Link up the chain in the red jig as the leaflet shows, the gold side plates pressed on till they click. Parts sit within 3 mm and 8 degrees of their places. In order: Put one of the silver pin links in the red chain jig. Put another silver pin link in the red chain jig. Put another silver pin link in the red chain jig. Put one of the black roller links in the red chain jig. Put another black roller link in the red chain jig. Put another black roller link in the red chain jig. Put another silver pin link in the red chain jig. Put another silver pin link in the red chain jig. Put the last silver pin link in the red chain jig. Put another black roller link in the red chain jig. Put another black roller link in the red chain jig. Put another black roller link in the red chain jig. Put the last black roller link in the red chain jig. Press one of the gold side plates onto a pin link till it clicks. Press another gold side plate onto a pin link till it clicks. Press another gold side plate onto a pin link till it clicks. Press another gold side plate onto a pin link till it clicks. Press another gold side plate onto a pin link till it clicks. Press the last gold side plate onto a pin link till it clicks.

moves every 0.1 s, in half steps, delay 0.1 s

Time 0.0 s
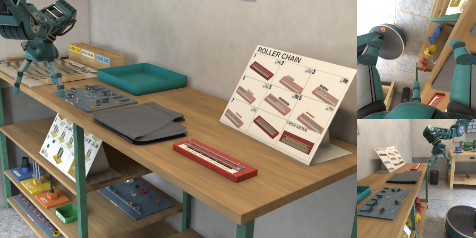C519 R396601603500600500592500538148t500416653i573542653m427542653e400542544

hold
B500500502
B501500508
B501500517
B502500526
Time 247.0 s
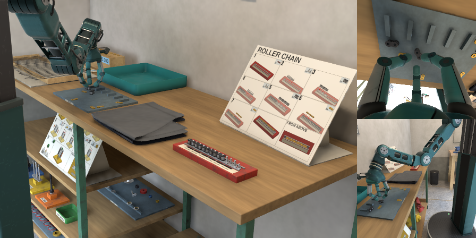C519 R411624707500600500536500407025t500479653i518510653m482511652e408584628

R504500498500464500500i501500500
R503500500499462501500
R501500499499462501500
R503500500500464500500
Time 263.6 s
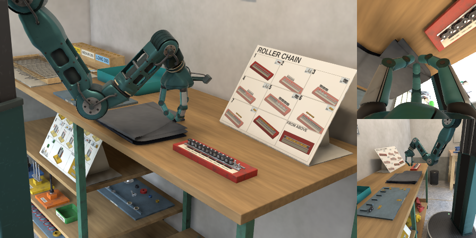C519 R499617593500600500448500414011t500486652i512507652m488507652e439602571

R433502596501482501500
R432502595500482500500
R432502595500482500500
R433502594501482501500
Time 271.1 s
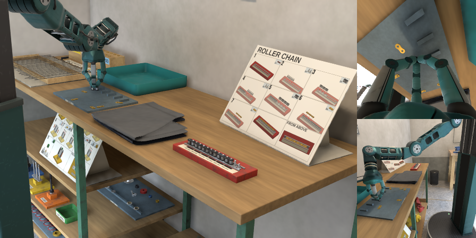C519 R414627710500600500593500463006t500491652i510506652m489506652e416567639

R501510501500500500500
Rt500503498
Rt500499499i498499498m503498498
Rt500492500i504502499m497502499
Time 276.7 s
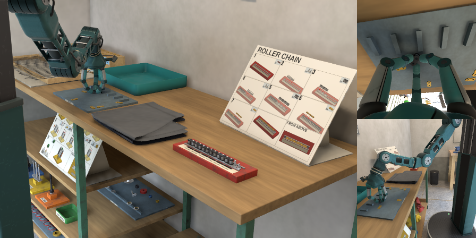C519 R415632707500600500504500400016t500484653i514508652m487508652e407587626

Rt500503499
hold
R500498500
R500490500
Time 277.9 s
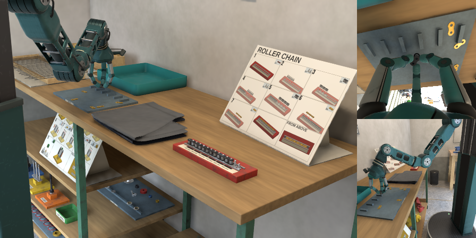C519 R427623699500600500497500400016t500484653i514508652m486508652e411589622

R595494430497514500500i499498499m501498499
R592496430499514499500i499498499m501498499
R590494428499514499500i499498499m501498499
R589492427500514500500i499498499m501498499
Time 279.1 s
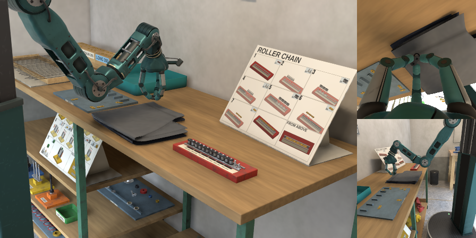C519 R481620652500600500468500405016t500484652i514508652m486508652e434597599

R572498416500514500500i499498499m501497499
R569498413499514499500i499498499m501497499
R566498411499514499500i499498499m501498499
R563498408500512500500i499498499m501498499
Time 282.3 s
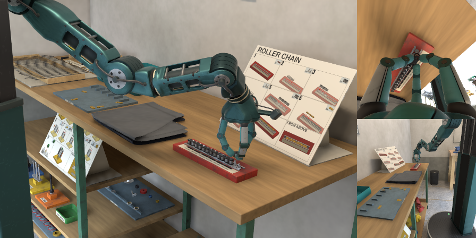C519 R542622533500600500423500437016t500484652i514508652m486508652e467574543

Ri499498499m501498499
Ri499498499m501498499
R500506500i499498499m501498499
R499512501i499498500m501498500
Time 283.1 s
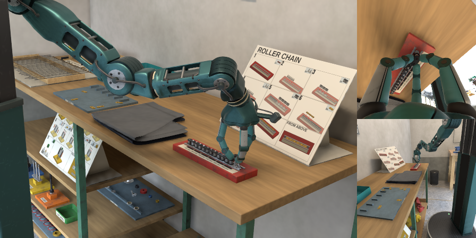C519 R542624533500600500423500437016t500484652i514508652m486508652e466575543

R500502503i499498499m501498499
R499502501i499498499m501498499
R496502499i499498499m501498499
Ri499498500m501498500
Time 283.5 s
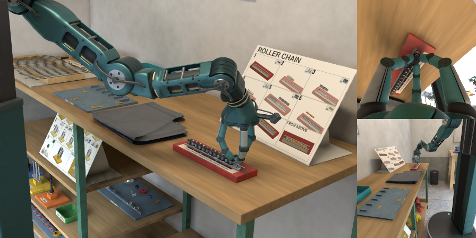C519 R542624533500600500423500437016t500484652i514508652m486508652e466575543

R498500496i499498500m501498500
R501500496i499498499m501498499
R504502498i499497499m501498499
R503504503i499497499m501498499
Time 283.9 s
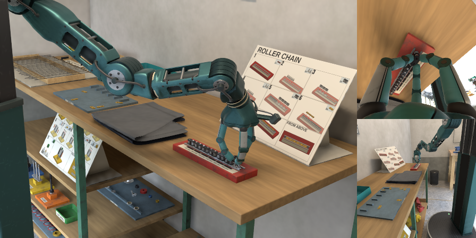C519 R542625533500600500423500437016t500484652i514508652m486508652e466575543

R503502506i499498499m501498499
R500502506i499498499m501498499
R497502503i499498499m501498499
R494502500i499498499m501498499
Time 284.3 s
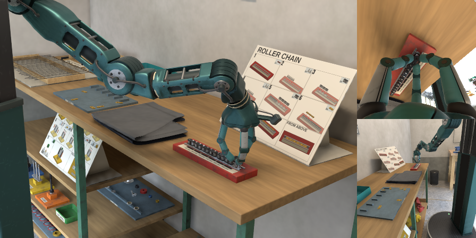C519 R542625534500600500423500437016t500484652i514508652m486508652e466574543

Ri499498500m501498500
R497502497i499498500m501498500
R500502497i499498499m501498499
R503502497i499497499m501498499
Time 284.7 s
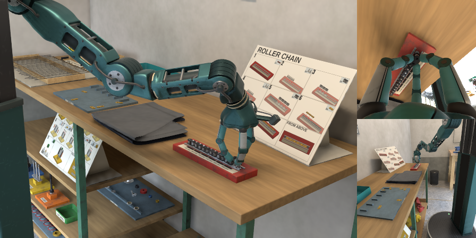C519 R542626533500600500423500437016t500484652i514508652m486508652e466575543

Ri499497499m501498499
R501498501i499498499m501498499
Ri499498499m501498499
Ri499498499m501498499
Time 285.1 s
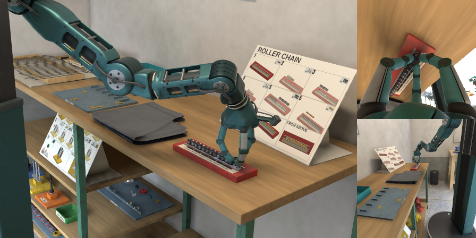C519 R542626533500600500423500437016t500484652i514508652m486508652e466575543

Ri499498499m501498499
Ri499498499m501498499
Ri499498500m501498500
Ri499498500m501498500
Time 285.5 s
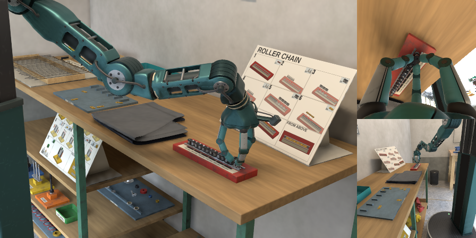C519 R542626533500600500423500437016t500484652i514508652m486508652e466575543

Ri499498500m501498500
Ri499497499m501498499
R500502500i499497499m501498499
R499506501i499497499m501498499
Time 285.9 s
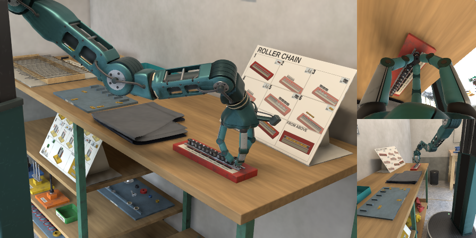C519 R542626533500600500423500437016t500484652i514508652m486508652e466575543

R497512500i499498499m501498499
R497512500i499498499m501498499
R499510499i499497499m501498499
Ri499497499m501498499
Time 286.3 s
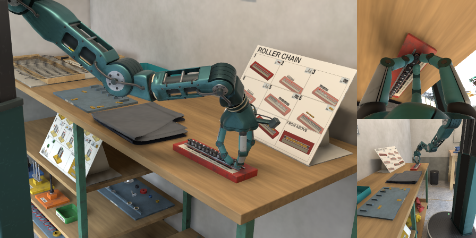C519 R542628533500600500423500437016t500484652i514508652m486508652e466575543

R500502500i499497499m501498499
R503500503i499497499m501498499
R504500504i499497499m501498500
R504500504i499497499m501498500
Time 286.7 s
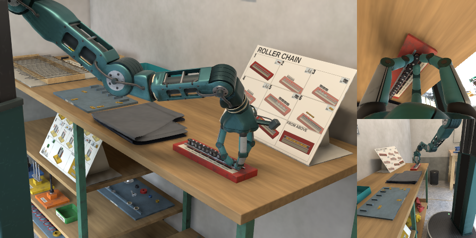C519 R542628533500600500423500437016t500484652i514508652m486508652e466575543

Ri498497499m501498499
R501500501t500503498i498497499m502498499
R499500499i498497499m502498499
Rt500503499i498497499m502498499
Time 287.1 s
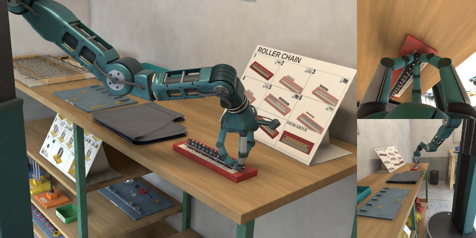C519 R542628533500600500423500437016t500484652i514508652m486508652e466575543

Rt500502499i499498499m501498499
Rt500501500i500499500m500499500
Rt500499500i501500500m499500500
Ri501501500m498501500
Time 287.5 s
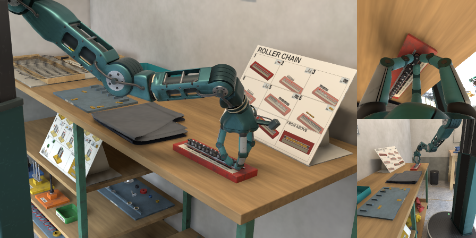C519 R542628533500600500423500437017t500484652i514508652m486508652e466575543

Rt500498500i502501500m498501500
Rt500498500i503502500m497502500
Rt500497500
hold
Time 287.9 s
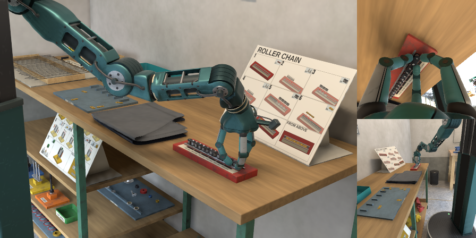C519 R542628533500600500423500437022t500481652i517510652m483510652e466575543

Rt500498500
hold
R500498500
R499484501
R499468501
R499456501
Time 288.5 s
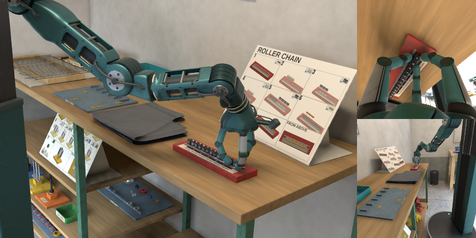C519 R542627533500600500423500437025t500479652i518510652m482510652e466575543

R500452500
R500468500
R500488500
hold
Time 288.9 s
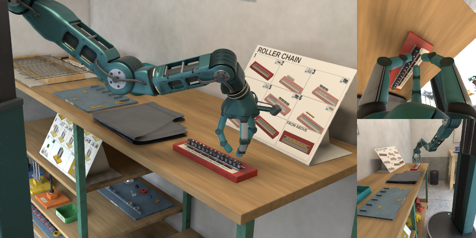C519 R542619533500600500423500437025t500479652i518510652m482510652e467574543

hold
R499500499
hold
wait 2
R461496521500490500500t500494500i505503500m495503500
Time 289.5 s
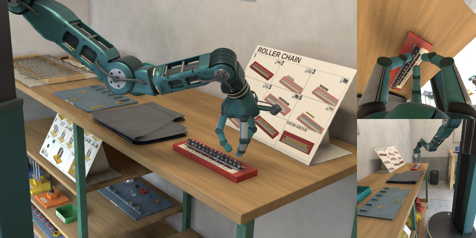C519 R542619533500600500423500437025t500479652i518510652m482510652e467574543

R426492537500482500500t500489500i510506500m490506500
R427494536500482500500t500484500i514508500m486508500
R452496524500488500500t500486500i513508500m487508500
R478500512
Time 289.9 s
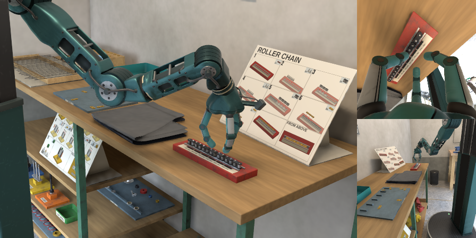C519 R531618538501600500429500430044t500469653i526515652m474515652e460584546

hold
hold
hold
Rt500499500
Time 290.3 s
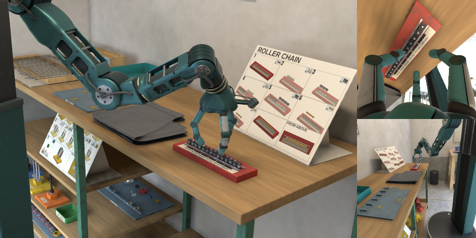C519 R528618540501600500430500428063t500460653i534520652m466520652e458586546

Rt500493502i506503502m494503502
Rt500483503i518510503m482510503
Rt500469502i529517502m471516502
Rt500463499i530518499m470518499
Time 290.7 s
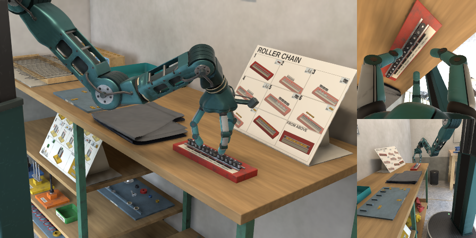C519 R528618540500600500430500428077t500453654i540523654m460523654e458586546

Rt500475498i523514497m476514497
Rt500485497
Rt500493498
Ri502501499
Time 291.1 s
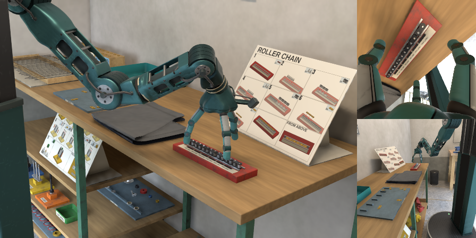C519 R528618540500600500430500428148t500419654i571541653m428541653e458586546

Rt500500499m500500499
R490498516500496500500t500515500i495497500m505497500
R477494539500488500500t500514500i490494500m510494500
R462494566500480500500t500512500i490494500m510494500
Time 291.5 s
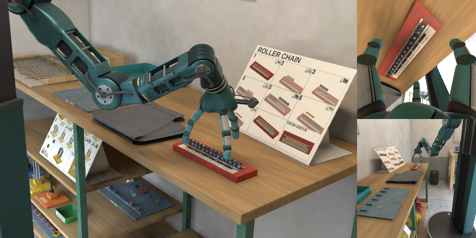C519 R528618541500600500431500428148t500418653i572541653m428541653e458586547

R451496586501476501500t500506499i491495499m509495499
R444500596501476501500t500505500i491495500m509495500
R442500599500476500500t500504500i491495500m510494500
R440502598499476501500t500505500i490494500m510494500
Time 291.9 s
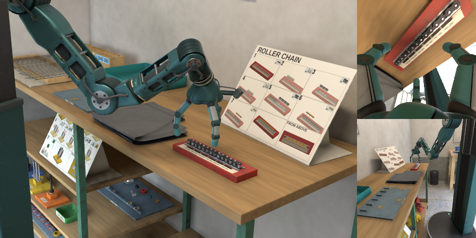C519 R518617557501600500443500418120t500432652i559534653m441534653e452592554

R439504596500474503500t500506500i490494500m510494500
R440504595501476501500t500507500i490494500m510494500
R439504593501476501500t500508500i490494500m510494500
R437504595501476501500t500508500i490494498m510494498
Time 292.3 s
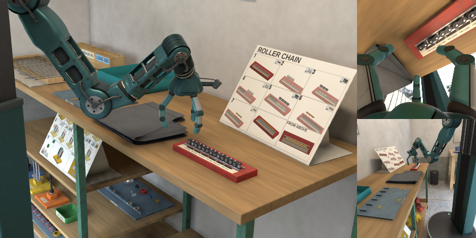C519 R506617577501600500459500409098t500438652i548527653m453527653e445599564

R436504593501474501500t500508500i490494494m510494493
R436504591501474501500t500508500i490494489m510494489
R434504589501476501500t500510500i489494486m511494486
R433506588501476501500t500512494i490494489m510494490
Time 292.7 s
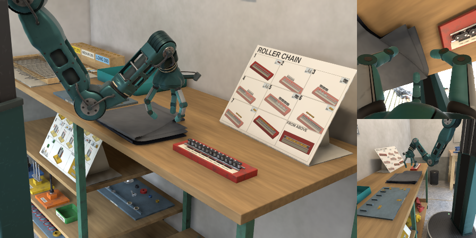C519 R492618597501600500476500403071t500448653i535520647m466520647e438602572

R430506588501476501500t500512490i490494494m510494494
R429506587501476501500t500511487i491495498m509495498
R428506584500476500500t500512489i495497499m505497499
R427506582500476500500t500510493i496498500m504498500
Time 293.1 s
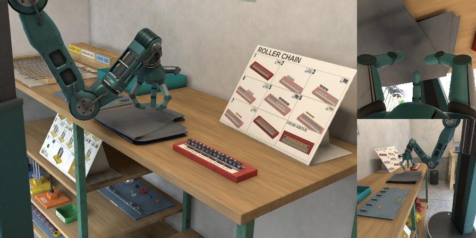C519 R478619615500600500494500400043t500463643i523513637m478513637e430605578

R424506582501474501500t500508497
R423506581501476501500t500505499i498499500
R421506580501476501500t500505500
R421506577501476501500t500505500
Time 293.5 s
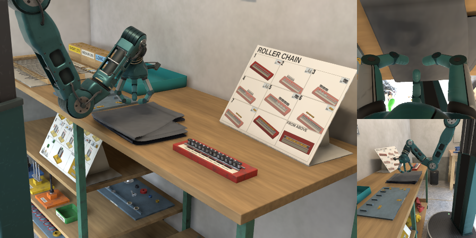C519 R462621632501600499511499401030t500474637i519511637m481511637e424606585

R420506575501476501500t500504499i497498498m503498498
R417508576501476501500t500502500i499500500m501500500
R415508574501474501500
R414508573501474501500i501501501
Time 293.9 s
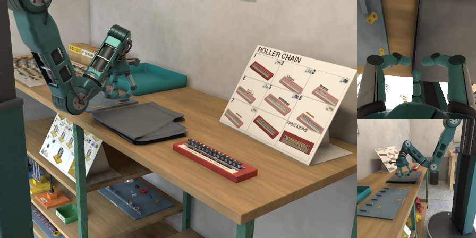C519 R445622648500600499529499404024t500479636i517510636m483510636e419606591

R414508570501476501500
R414510570501476501500
R411510570501476501500
R411510570503476500500
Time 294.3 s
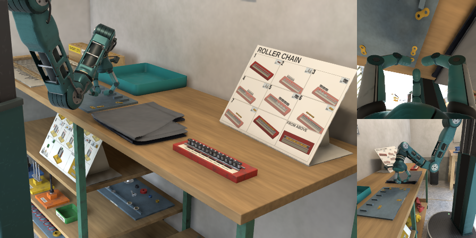C519 R427624663500600499546499411025t500479637i518510636m482510636e413604598

R411510570503476500500
R418512563501476501500
R428512553501478501500
R449510539501484501500
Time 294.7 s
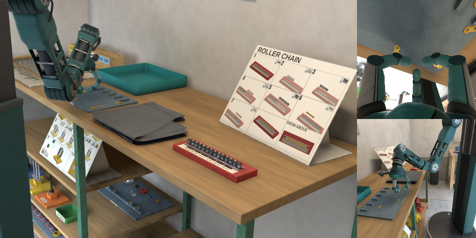C519 R408626678500600500561499420025t500479637i518510636m482510636e407600607

R468508525501492501500
R485506510501496501500
R494502503
hold
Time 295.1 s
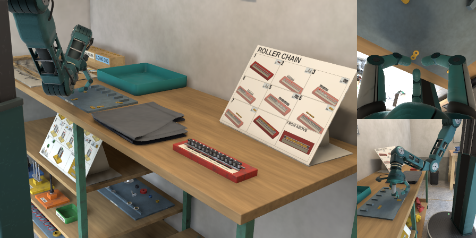C519 R400628684500600500567500425025t500479637i518510636m482510636e405598611

hold
hold
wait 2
R501518501
R501538501
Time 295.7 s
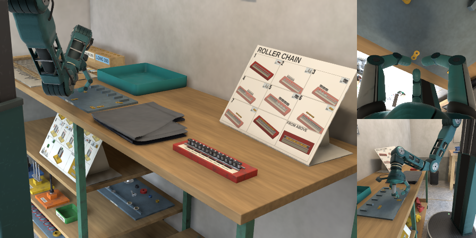C519 R400628684500600500567500426025t500479637i518510636m482510636e405598611

R501542501
R500532500
R500520500
hold
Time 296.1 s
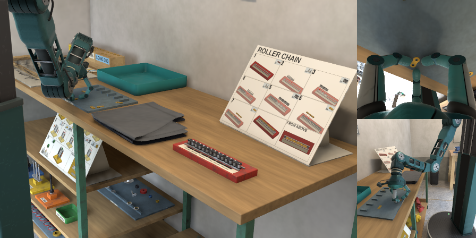C519 R400636684500600500567500426025t500479637i518510636m482510636e405600609

R500502500
Rt500503500i498499500m502499500
Rt500505500i496498500m504498500
hold
Rt500504500i496498500m504498500
